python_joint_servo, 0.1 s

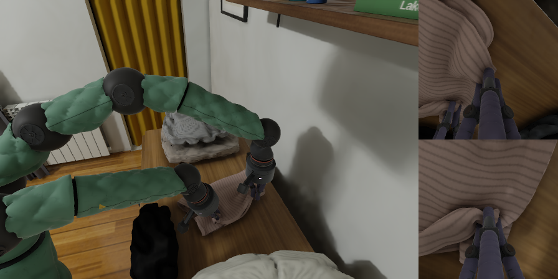R joints -59 94 -1 35 -9 47 -47, 406 529 25, 13 35 -93, 92 30 24, 8. L joints 41 38 10 59 -17 61 75, 501 631 75, 0 0 -100, 94 34 0, 7. Torso joints 201. Camera 632 164 645, -44 67 -59, 85 53 -3
right.servo_j([-1.033, 1.648, -0.024, 0.618, -0.150, 0.829, -0.817])
right.gripper.move(0.008)
left.servo_j([0.718, 0.664, 0.170, 1.026, -0.300, 1.063, 1.315])
left.gripper.move(0.007)
torso.move(0.201)

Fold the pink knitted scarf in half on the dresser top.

right.servo_j([-1.033, 1.659, -0.019, 0.615, -0.151, 0.816, -0.815])
right.gripper.move(0.005)
left.servo_j([0.718, 0.668, 0.169, 1.022, -0.299, 1.065, 1.313])
left.gripper.move(0.006)
